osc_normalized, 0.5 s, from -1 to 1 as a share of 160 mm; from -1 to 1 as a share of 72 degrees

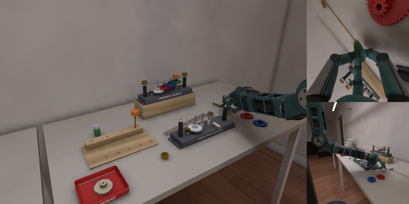R 491 -155 854, 81 -15 -57, -12 90 -41, 2, tips 0 -6 151, 12 7 153, -6 4 151. Base. Camera -151 546 1257, 83 -39 -40, -44 -90 -3

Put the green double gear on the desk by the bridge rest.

[0.002, 0.001, -0.090, 0.000, 0.007, -0.007, 0.93, 0.000, 0.000, 0.000, 0.000, 0.000, 0.000, 0.000, 0.000, 0.000, 0.000, 0.000, 0.000]
